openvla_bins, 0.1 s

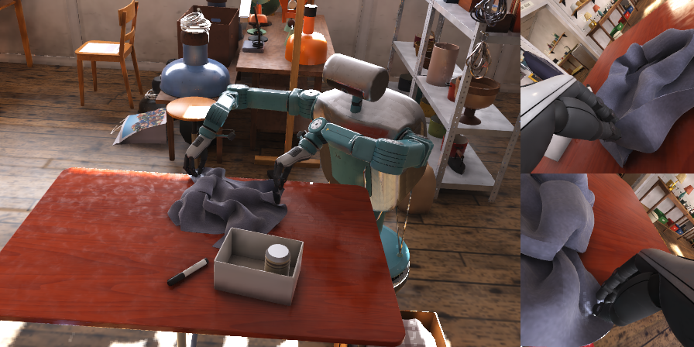R -232 -4 1770, -5 86 51, -74 32 -60, 6, tips 15 36 125, 20 56 125, 4 57 125. L 65 34 1594, -25 90 36, 75 -5 66, 0, tips 15 -40 126, 22 -53 126, 4 -52 127. Camera 1684, 5 -85 -52

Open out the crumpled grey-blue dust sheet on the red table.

129 120 127 124 122 129 22 128 128 128 128 128 128 128 128 128 128 128 128 128 128 128 0 128 128 128 128 128 128 128 128 128
